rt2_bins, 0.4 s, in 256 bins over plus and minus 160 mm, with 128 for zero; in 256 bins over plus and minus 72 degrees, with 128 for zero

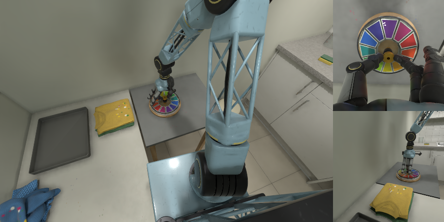R 612 53 91, 0 0 -100, -10 100 0, 25, tips 0 -25 176, 30 99 175, 0 23 178, -30 102 174. Camera 9 186 825, 55 -13 -83, -23 -97 0

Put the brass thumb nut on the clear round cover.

0 128 128 126 128 128 128 237 128 128 128 128 128 128 128 128 128 128 128 128
